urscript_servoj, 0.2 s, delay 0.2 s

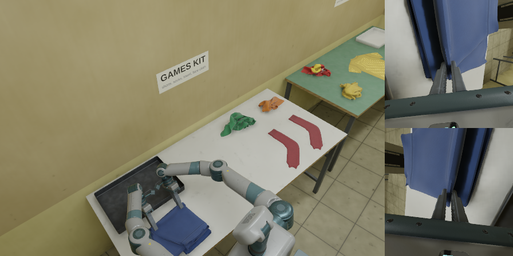R joints 79 13 -88 52 108 -106 -45, 625 -94 65, -56 9 -82, 82 -3 -57, 12. L joints 83 6 -99 44 108 -109 -55, 637 105 66, -56 9 -82, -82 3 57, 12. Torso joints 693. Base. Camera -127 468 1625, 52 -50 -70, -73 -68 -6
servoj([1.3734, 0.2283, -1.5291, 0.9119, 1.8802, -1.8465, -0.7859]) # right
rq_move(232) # right
servoj([1.4458, 0.1134, -1.7236, 0.7595, 1.8922, -1.8989, -0.9575]) # left
rq_move(232) # left
set_torso([0.693])
set_base([0.000, 0.000, 0.0000])

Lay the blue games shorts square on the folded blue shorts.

servoj([1.3822, 0.2388, -1.5314, 0.9453, 1.8506, -1.8111, -0.7728]) # right
rq_move(241) # right
servoj([1.4550, 0.1357, -1.7185, 0.8054, 1.8728, -1.8536, -0.9407]) # left
rq_move(242) # left
set_base([0.000, 0.000, -0.0001])
